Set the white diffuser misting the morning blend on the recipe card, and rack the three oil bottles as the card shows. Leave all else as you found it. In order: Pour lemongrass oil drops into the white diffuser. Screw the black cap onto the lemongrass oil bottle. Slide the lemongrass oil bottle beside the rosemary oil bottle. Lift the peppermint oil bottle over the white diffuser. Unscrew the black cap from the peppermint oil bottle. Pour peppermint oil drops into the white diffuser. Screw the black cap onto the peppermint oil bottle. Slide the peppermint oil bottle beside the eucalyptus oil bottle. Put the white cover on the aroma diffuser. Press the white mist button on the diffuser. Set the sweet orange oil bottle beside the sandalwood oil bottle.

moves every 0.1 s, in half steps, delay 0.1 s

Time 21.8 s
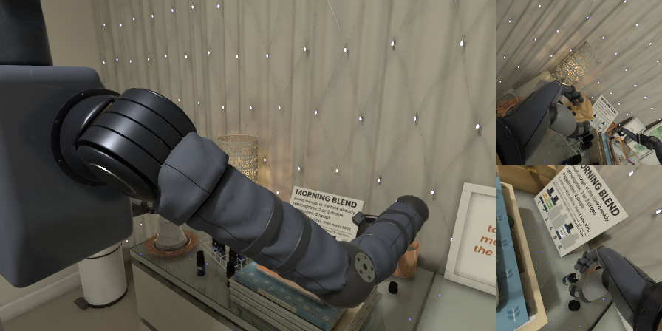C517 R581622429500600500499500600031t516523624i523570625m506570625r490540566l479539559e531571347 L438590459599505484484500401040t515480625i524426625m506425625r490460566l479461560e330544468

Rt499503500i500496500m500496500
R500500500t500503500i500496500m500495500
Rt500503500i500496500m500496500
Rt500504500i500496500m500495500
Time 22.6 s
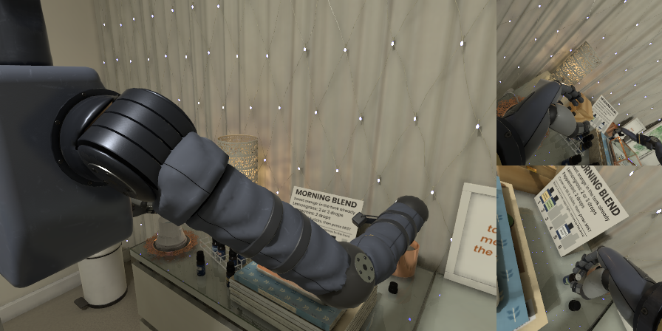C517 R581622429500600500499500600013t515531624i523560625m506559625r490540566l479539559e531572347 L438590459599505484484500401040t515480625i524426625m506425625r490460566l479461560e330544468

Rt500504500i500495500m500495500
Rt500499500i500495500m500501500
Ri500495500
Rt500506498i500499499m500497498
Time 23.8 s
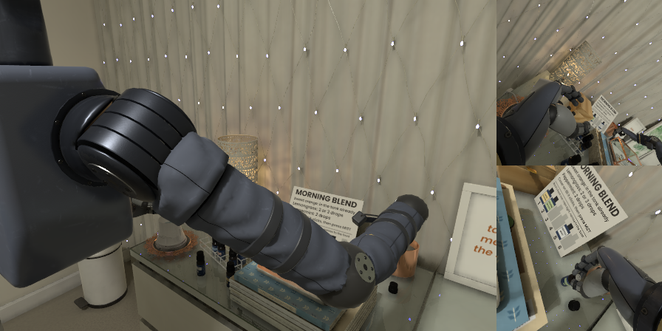C517 R581621429500600500499500600006t516534624i523555625m506556626r490540561l479539555e531571347 L439590458599505484484500401042t515482625i524425626m506425625r490460566l479461560e331544468

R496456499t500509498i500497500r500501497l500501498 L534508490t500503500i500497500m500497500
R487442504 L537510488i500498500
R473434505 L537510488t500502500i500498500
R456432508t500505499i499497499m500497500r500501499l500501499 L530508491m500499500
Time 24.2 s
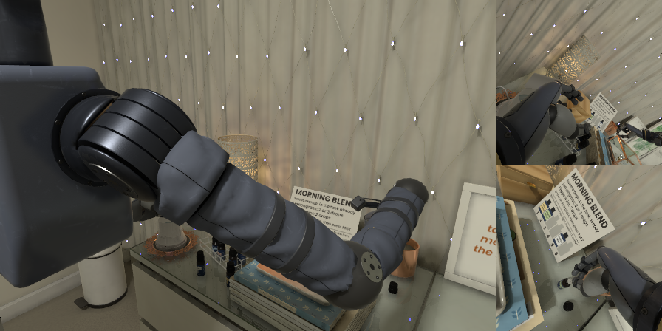C517 R579610429500600500499500600000t516541623i524553625m506551623r490541558l479540553e533570344 L447592456599505484484500401048t515485625i524422626m506421626r490460566l479461560e338549470

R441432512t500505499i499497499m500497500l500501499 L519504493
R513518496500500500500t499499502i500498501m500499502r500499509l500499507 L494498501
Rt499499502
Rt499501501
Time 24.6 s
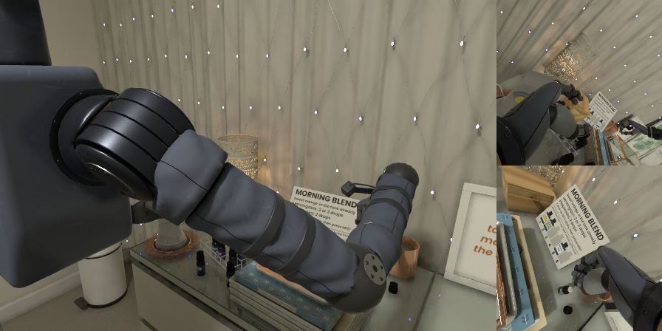C517 R576607429501600499499501600000t515541624i523552626m506551625r490540561l478540555e533569342 L448593455599505484484500401050t515485625i524421626m506421626r490460566l479461560e341552471

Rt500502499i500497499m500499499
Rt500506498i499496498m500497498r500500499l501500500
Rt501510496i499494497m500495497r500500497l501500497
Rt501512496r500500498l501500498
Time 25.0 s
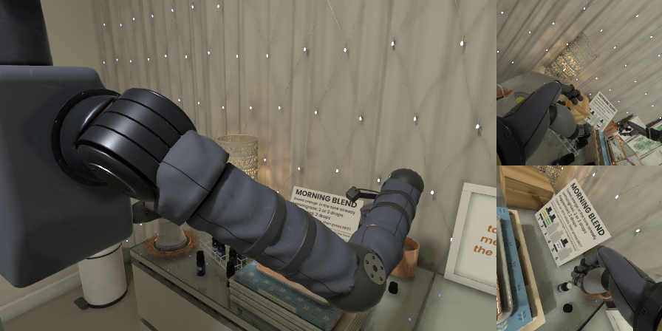C517 R577607429501600500499500600000t515541624i524550625m506550625r490540565l479539559e533569343 L448593455599505484484500401050t515485625i524421626m506421626r490460566l479461560e340551471

R504508499t501506498i499498499m499499499l500500499
R507516497t500498500i500504500m500505500r500500502l500500502
R509524494t500485501i501514501m501515501
R512532492t500493501i501507501m500507501
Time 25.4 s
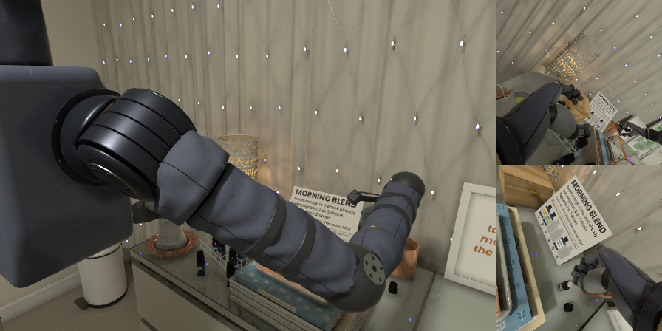C517 R578609429500600500499500600000t515542624i524552625m506552625r490540565l479539558e533570343 L449593455599505484484500401050t515485625i524421626m506421626r490460566l479461560e340551471

R511540494t500487500i500512500m500512500
R509544496t500497500i499503500m499503500
R505540497t500489500i499511500m500511500
R502532498t500506500i500495500m500495500
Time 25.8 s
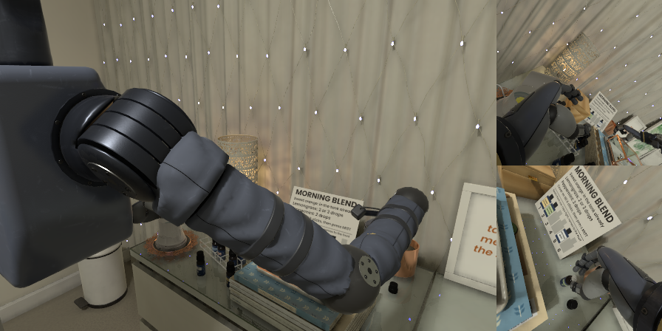C517 R580618427500600500499500600019t515530624i524564626m506564625r490540566l479539559e532571344 L449593455599505484484500401050t515485625i524421626m506421626r490460566l479461560e340551471

R500522498t500506500m500495500
R500512498t500507500i500493500m500494500
Rt500505500i499493500m500494500
R500500500t500505500i500494500m500494500
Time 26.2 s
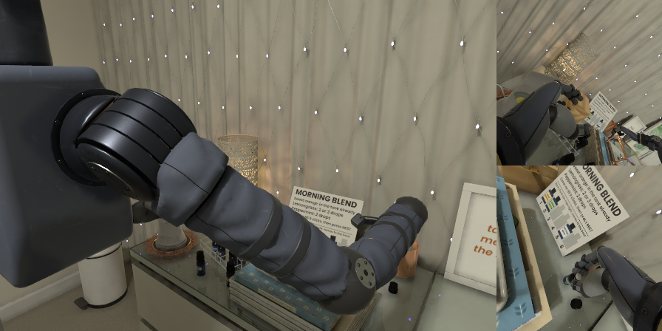C517 R580622427500600500499500600012t515534625i524560626m506561626r490540566l479539559e531572345 L448593455599505484484500401050t515485625i524421626m506421626r490460566l479461560e340551471

Ri500493500m500497500
Rt500503499i500497499m500498499
Rt501510496i498496498m500495497r500500499l500500499
Rt501516494i498493497m499492496r500500497l500500497
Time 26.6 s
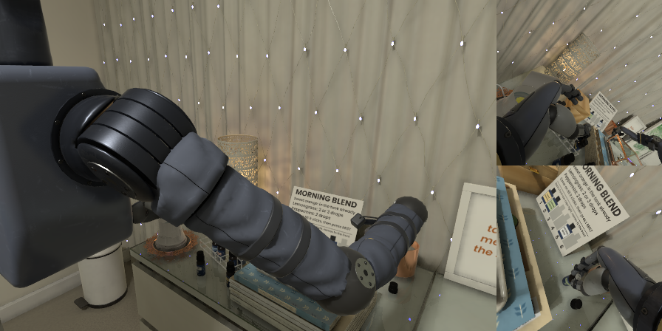C517 R580622427501600500499500600007t515535625i524555626m507559626r490540566l479539559e531572345 L448593455599505484484500401050t515485625i524421626m506421626r490460566l479461560e340551471

R500500500i498493497
Rr500500497
Rm500492496r500500497l501501498
Rt502514495l501501498
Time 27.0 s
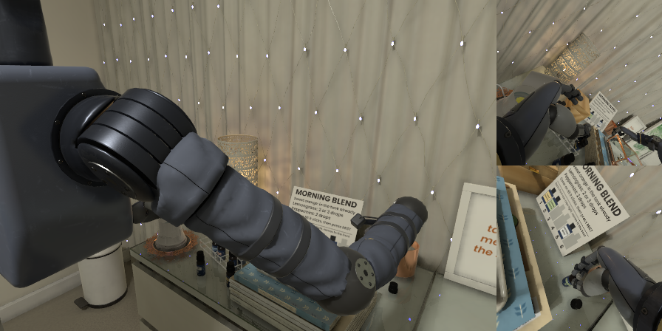C517 R580622427501600500499500600005t515536624i524555626m506559626r491540562l479540556e531572345 L448593455599505484484500401050t515485625i524421626m506421626r490460566l479461560e340551471

Rt502513495r500500497l501501498
R500496500t502513496i499494498r500500497l500500498
R500490500t502512496l500500498
R500486500r499501498l500500498
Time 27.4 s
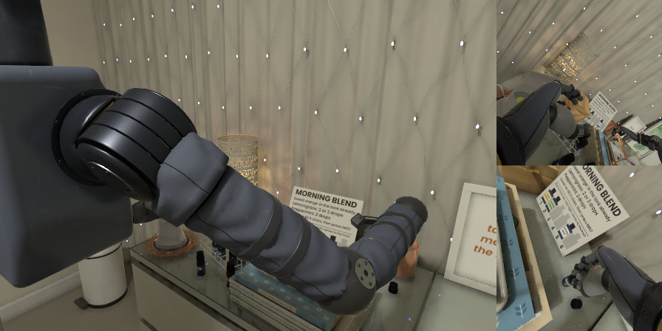C517 R580622427501600500499500600005t515536624i524555626m506559626r491540559l479540553e531572344 L449593455599505484484500401050t515485625i524421626m506421626r490460566l479461560e340551471

R500486500
Ri498495498r500501499l500501499
R500496500r500501499
hold
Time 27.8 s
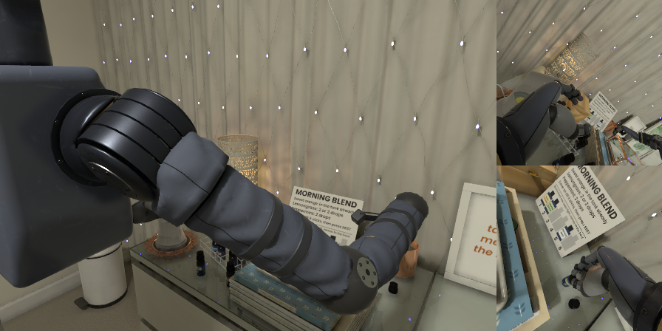C517 R580620427501600500499500600005t515536624i524555626m506559626r490541557l479541552e531572344 L448593455599505484484500401050t515485625i524421626m506421626r490460566l479461560e340551471

hold
R500492500r500501499 L500500498
R498480500 L502500498
R494464501 L505502497
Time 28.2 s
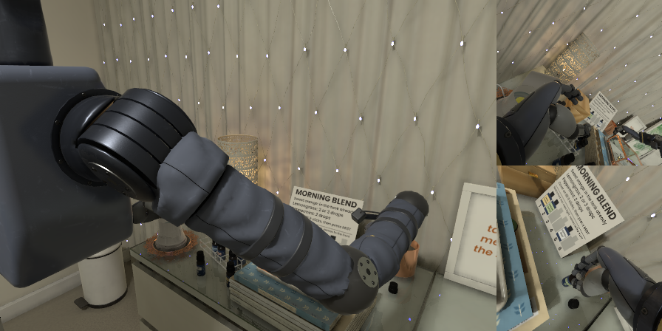C517 R580618427501600500499500600005t515536624i524555626m506559626r490542556l479541551e531572344 L449593455599505484484500401050t515485625i524421626m506421626r490460566l479461560e340551471

R487452502 L507502497
R473440505 L506502499
R458430509 L504502499
R441428512
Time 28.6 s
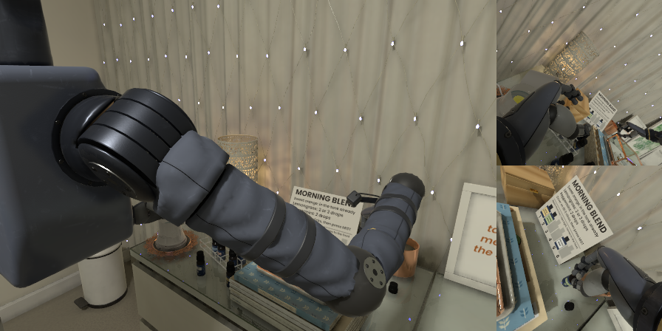C517 R576607428501600500499500600005t515536624i524555626m506559626r490542556l479541551e533570342 L450593455599505484484500401050t515485625i524421626m506421626r490460566l479461560e342552471

R426430515t502513495i499493497r499501499l500500499
R416436517
R411442518
R407448520
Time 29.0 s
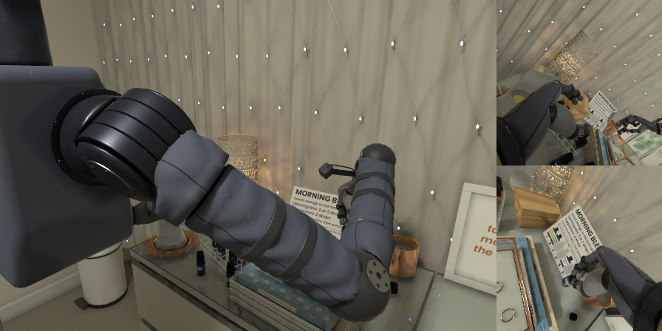C517 R559592432501600500499500600005t516537624i524555625m506558626r490543556l478542551e533570339 L450593455599505484484500401050t515485625i524421626m506421626r490460566l479461560e342553471

R405452521502500500500
R401458521
R399464520
R398468522
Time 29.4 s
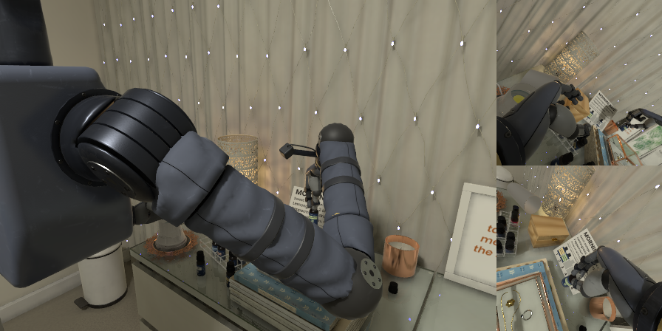C517 R538582436501600501499499600005t516537624i525555625m506558626r490543555l478542550e532571342 L450593455599505484484500401050t515485625i524421626m506421626r490460566l479461560e342553471

R398472524502498500500
R396478522
R394482522
R394488522
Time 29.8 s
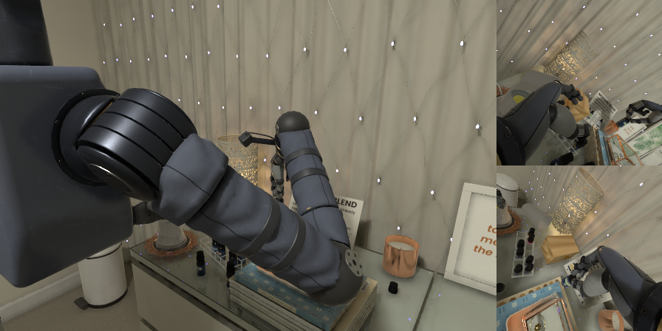C517 R515576441502600502499498600005t516537624i525554625m506558626r490543555l478542550e529574351 L450593455599505484484500401050t515485625i524421626m506421626r490460566l479461560e342553471

R394494522500500500500
R394500523
R394508523502500500500
R396518522
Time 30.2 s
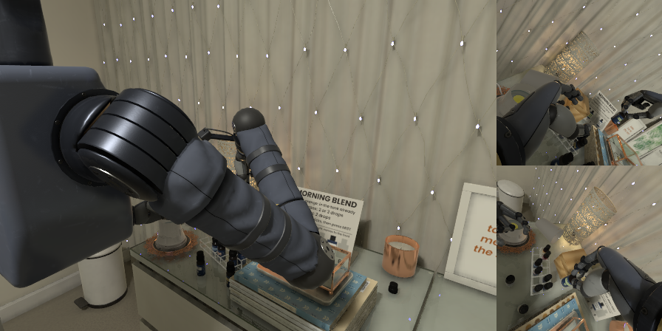C517 R492576446502600502499498600005t516537624i525554625m506558626r490543555l478542550e522576363 L450593455599505484484500401050t515485625i524421626m506421626r490460566l479461560e342553471

R401526519
R414530517
R428532515502500498500t501513496m499491496e465512522
R450526509e489500514
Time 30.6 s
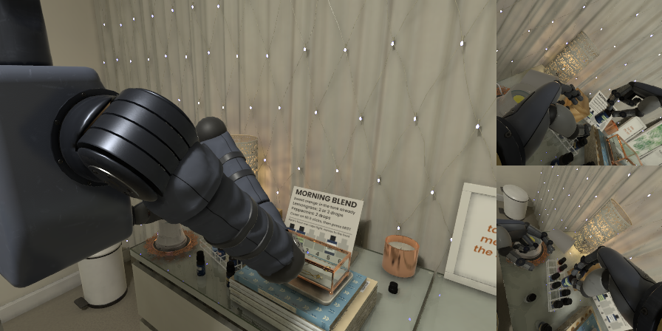C517 R471581451502600503499497600005t516537624i525554625m506558626r490543555l478542550e511581372 L450593455599505484484500401050t515485625i524421626m506421626r490460566l479461560e342553471

R469518504e499496508
R486508501
hold
R500500500
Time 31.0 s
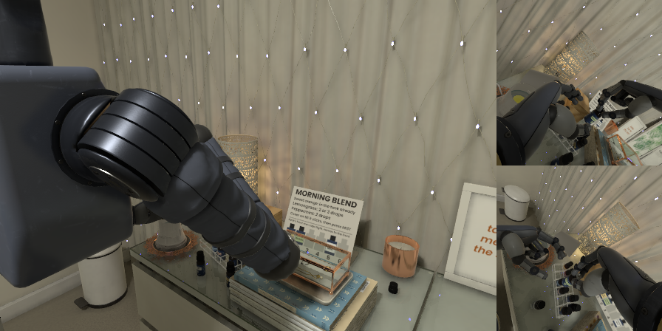C517 R465585452502600504499496600004t516537624i524554625m505558625r490543555l478542550e509581375 L450593455599505484484500401050t515485625i524421626m506421626r490460566l479461560e342553471

hold
L502500498498500500500i500501500m500501500
L511498498496500501500
L521498494493500503500t500497500i500503500m500503500
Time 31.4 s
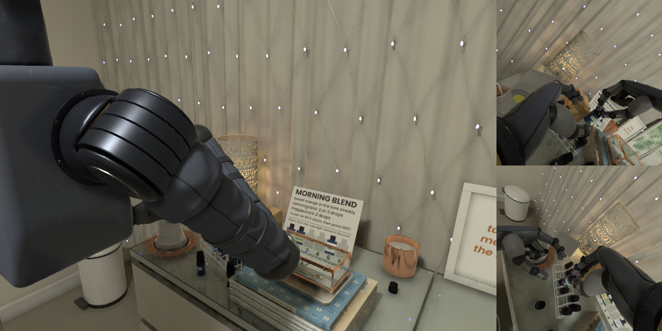C517 R465585452502600504499496600004t516537624i524554625m505558625r490543555l478542550e509581374 L450593455599505484484500401050t515485625i524421626m506421626r490460566l479461560e342553471

L536498492491500503500t500494499m500503499r500500499l500500499
L544498492491500503500t500497500i500503500m500503500r499500500l501500500
L544500492493500503500t500497500m500502500l501500500e543512510
L538502493t500492499i500505499m500505499r500500498l500500498
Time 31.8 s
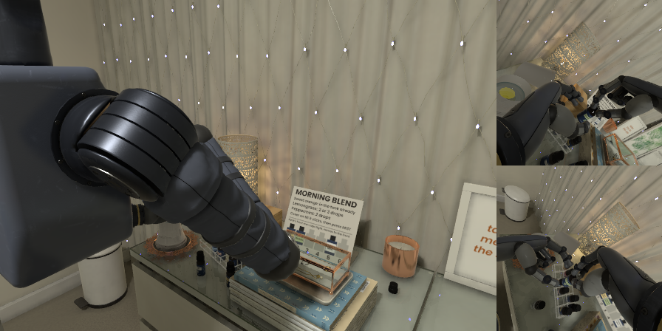C517 R465585452502600504499496600004t516537624i524554625m505558625r490543555l478542550e509581374 L458593453598506484484493402042t515481624i524424626m506424625r490460566l479461559e348555472

L527500495t500496500i500505500m500505500r501500500l499500500
L515500497t500496500i500505500m500505500l500500501
L506500499t500498500i500504500m500504500r500500501
Lt500497500i500505500m500505500
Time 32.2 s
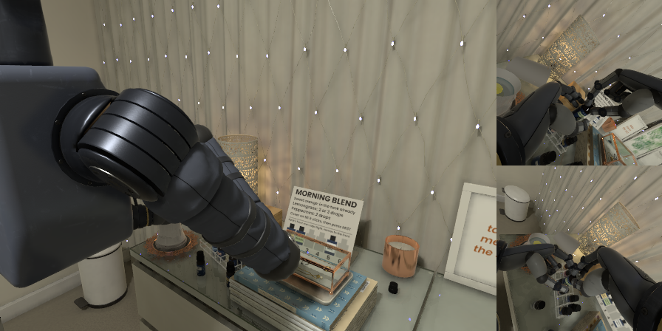C517 R465585452502600504499496600004t516537624i524554625m505558625r490543555l478542550e509581374 L464593452598506483484492402032t515476624i524429625m506430625r491460566l479461560e354557473

Lt500496500i500505500m500504500
Li500504500m500504500
Lt500496500i500505500m500505500
Lt500496500i500499500m500499500
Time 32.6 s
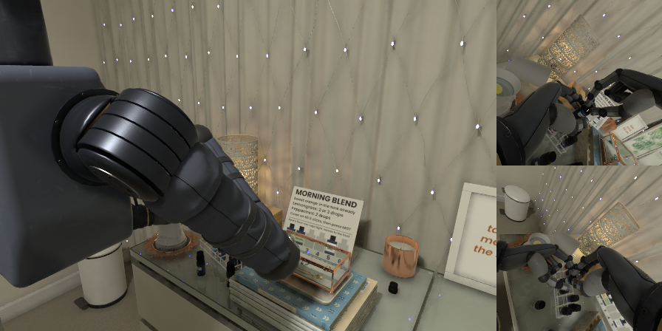C517 R465585452502600504499496600004t516537624i524554625m505558625r490543555l478542550e509581374 L464593452598506484484492402023t515472624i524434625m506434625r490460566l479461560e354557473

Lt499500500i500501500m500501500
Lt500493498i499504498m500504498r500500499l500500499
Lt501487496i499509498m500509497r500500497l500500497
Lt502481494i499511497m500510496l501500497
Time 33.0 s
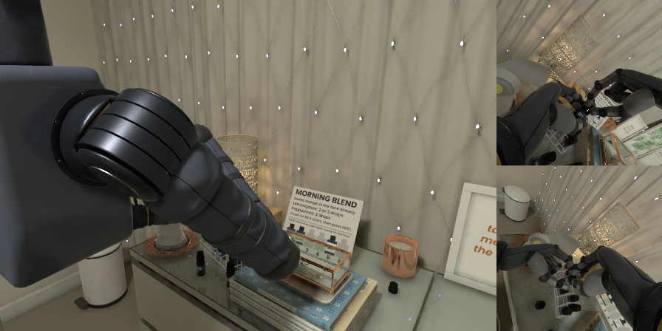C517 R465585452502600504499496600004t516537624i524554625m505558625r490543555l478542550e509581374 L464593452598506484484492402021t515471624i524435625m506435625r490460565l479461560e354557473

Rt500512496i498494498m500491495 Lr500500497
Li498511497m499510496r500500497l501499497
Rt500509497i498496498m500493496
Rt500503499i500499499m500498499 Li498510497r500500497
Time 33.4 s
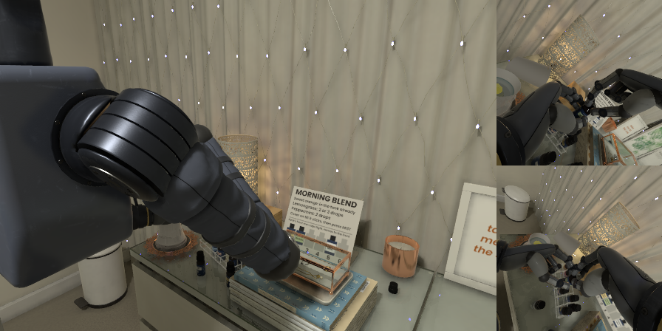C517 R465585452502600504499496600004t516537624i524554625m505558625r490543555l478542550e509581374 L464593452598506484484492402019t515470624i524436625m506436625r490460561l479460556e354557473

Rt500499500i500501500m500501500 Lm500509497r500500497l500500498
Rt500498500i501502500m500502500
Rt500497500i500503500m500503500 Lr500499498l500500498
Rt500496500i500504500m500504500
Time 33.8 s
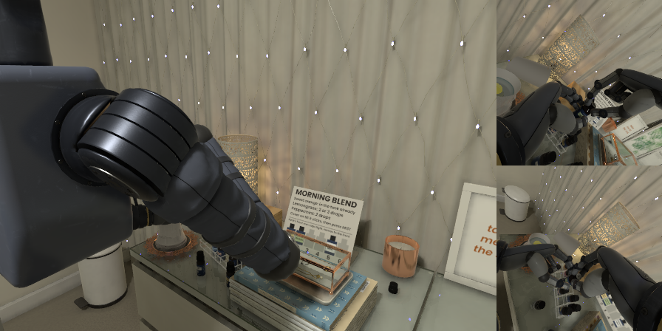C517 R465585452502600504499496600009t516534624i525556625m505560625r490543555l478542550e509581374 L464593452598506484484492402019t515470624i523436625m506436625r491460558l479460553e354557473

Rt500487500i500514500m500512500r500498504l500499503
Ri500514500r500499503 Lr499499499l500499499
Ri499511500m501508500r500498507l501498506
Rr500499504l501499503
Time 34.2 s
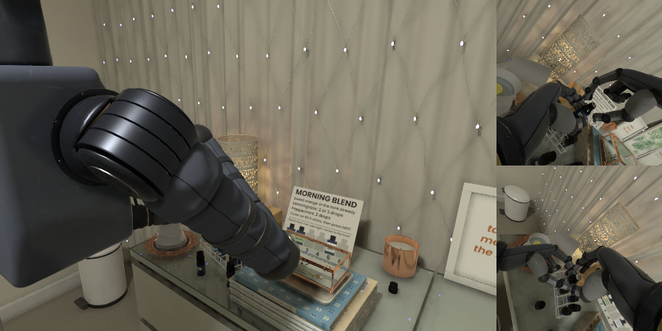C517 R465585452502600504499496600032t516523624i525569625m505571625r490541558l478540553e509581374 L464593452598506484484492402019t515470624i523436625m506436625r490459557l479460552e354557473

Li499509497r500499499l500499499
Rr500500502l500500502
R500498500
R500486500r500500502e512484510
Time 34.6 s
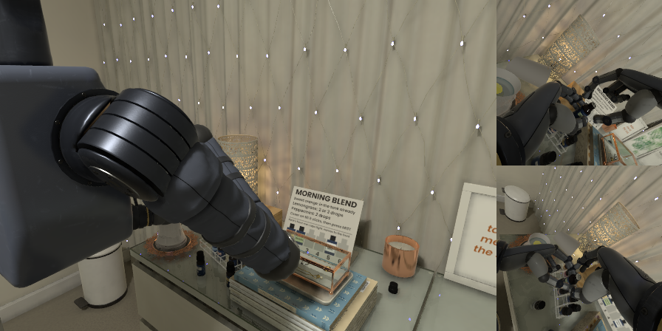C517 R465585452502600504499496600036t515521624i524572625m506573625r490540563l478539557e509581374 L464593452598506484484492402019t515470624i523436625m506436625r490458556l478458551e354557473

R500472500r500500502l501500502e525468519
R500462498r500500502e520466524
R503458496e520466524
R511470494500504500500e526468511
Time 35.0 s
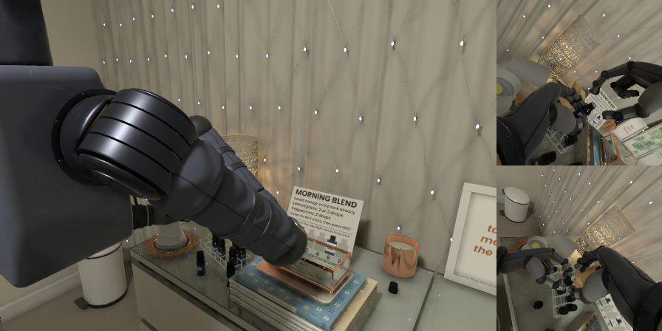C517 R465580452502600504499496600036t515521624i524572625m506573625r490540565l479539559e513576378 L464593452598506484484492402019t515470624i523436625m506436625r490458556l478458551e354557473

R525488486500510500500e526480492
R545496476500516502500
R563494467500522502500 L500500500
R582496460500528502500 L493500507511500504500
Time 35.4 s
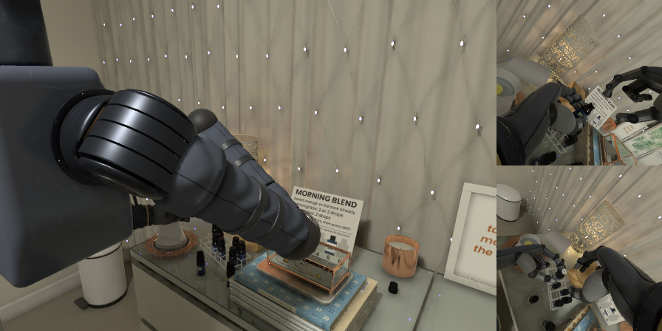C517 R473575448502600504508496600036t515521624i524572625m506573625r490541566l479539559e519572376 L464593452598506484484492402019t515470624i523436625m506436625r490458556l478458551e354557473

R595500456498534502500 L478498518526500511500
R599506457498536502500 L457498535547500519500
R601510461500536500500 L440498550565502524500e445448502
R600516463500536500500 L426498560580504531500e434438496
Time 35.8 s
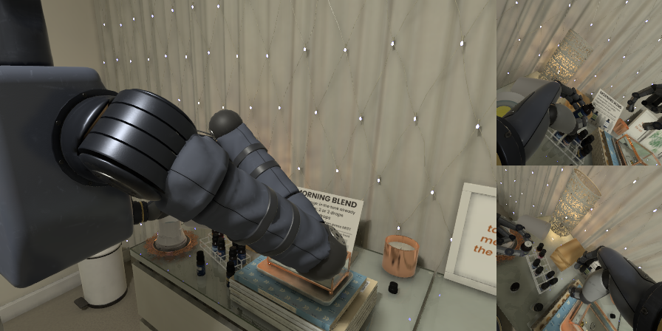C517 R494576439501600503533497594036t515521624i524572625m506573625r490541566l479539559e526572363 L457594458597521487483517403019t515470624i523436625m506436625r490458556l478458551e349553473

R600520465500536502500 L420498563587504536500e428442485
R602522466498538502500 L416508560587502538500e429452477
R603524468498538500500 L417518556583500537500e434466470
R603528472500536500500 L419532552579500537500e448480470
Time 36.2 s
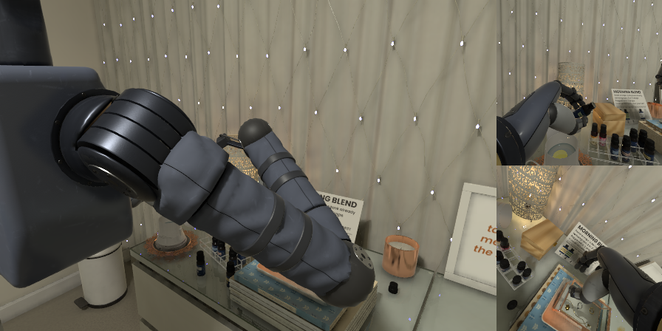C517 R516580431501600502558498581036t515521624i524572625m506573625r490541566l479539559e531571347 L439596472587549508469566431019t515470624i523436625m506436625r490458556l478458551e333541471

R601532472500536500500 L427542546573500536500
R600534473498536500500 L457530525564500530500
R602536476498536500500 L489508506556500526500
R602538478500536500500 L505498495560500529500
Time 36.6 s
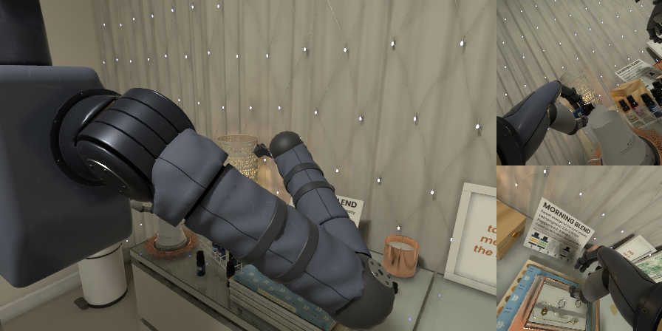C517 R538587425501600501578499563036t515521624i524572625m506573625r490541566l479539559e533570336 L426603481573557537450582472019t515470624i523436625m506436625r490458556l478458551e325538466

R602540478500536500500e504494480 L506494487567500533500
R597542481500536500500e499500492 L507490485567500533500
R597546483500536500500e491512504 L506488487560498529500
R594550487500534500500 L505492493536500517500
